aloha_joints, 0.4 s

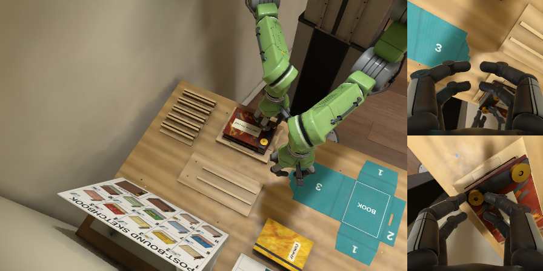R joints -45 -38 58 76 140 118 -157, 290 8 69, 0 0 -100, 95 -31 0, 26, tips 19 -21 147, 18 21 147, -18 22 146, -18 -22 146. L joints -6 -21 43 86 126 139 -100, 416 166 118, 0 0 -100, 61 -79 0, 12, tips 18 14 131, 18 -14 131, -18 -14 131, -18 14 131. Torso joints 848. Base. Camera 779 252 1014, -28 -36 -89, -66 75 -9
[-0.099, -0.372, 0.759, 1.507, 2.207, 2.428, -1.746, 0.10, 0.018, 0.014, 0.131, 0.018, -0.014, 0.131, -0.018, -0.014, 0.131, -0.018, 0.014, 0.131, -0.780, -0.666, 1.008, 1.325, 2.446, 2.055, -2.739, 0.21, 0.019, -0.021, 0.147, 0.018, 0.021, 0.147, -0.018, 0.022, 0.146, -0.018, -0.022, 0.146, 0.848, 0.000, 0.000, 0.000]

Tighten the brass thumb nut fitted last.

[-0.099, -0.372, 0.759, 1.507, 2.207, 2.428, -1.746, 0.09, 0.018, 0.014, 0.131, 0.018, -0.015, 0.131, -0.018, -0.014, 0.131, -0.018, 0.014, 0.131, -0.779, -0.665, 1.007, 1.325, 2.447, 2.054, -2.740, 0.14, 0.019, -0.012, 0.147, 0.018, 0.021, 0.146, -0.018, 0.016, 0.146, -0.018, -0.016, 0.146, 0.847, 0.000, 0.000, 0.000]
